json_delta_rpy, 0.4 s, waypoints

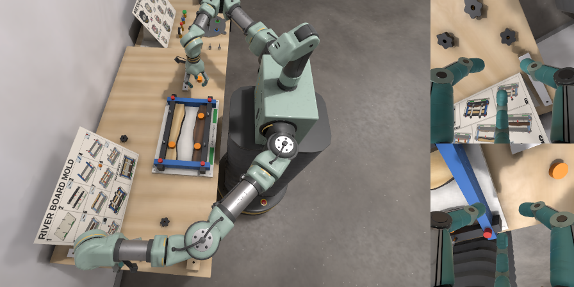R 385 -233 136, 0 0 -100, -74 -68 0, 52, tips 0 -34 147, 29 17 147, -30 17 147. L 550 544 148, 0 0 -100, 3 100 0, 56, tips 0 36 147, 31 -18 147, -31 -18 147. Base. Camera 228 521 1002, 4 -43 -90, -100 -7 -1

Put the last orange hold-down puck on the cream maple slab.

{"right": {"position": {"x": 8.7, "y": -115.7, "z": -13.4}, "rotation": {"roll": 0.0, "pitch": 0.0, "yaw": 16.3}, "grip": 0.39, "thumb": {"thumb_x": 0.0, "thumb_y": -1.5, "thumb_z": 0.0}, "index": {"index_x": 1.2, "index_y": 1.1, "index_z": 0.0}, "middle": {"middle_x": -1.3, "middle_y": 1.1, "middle_z": 0.0}}, "left": {"position": {"x": 0.1, "y": -0.4, "z": 0.1}, "thumb": {"thumb_x": 0.0, "thumb_y": -0.3, "thumb_z": 0.0}, "index": {"index_x": -0.2, "index_y": -0.1, "index_z": 0.0}, "middle": {"middle_x": 0.5, "middle_y": 0.1, "middle_z": -0.1}}}
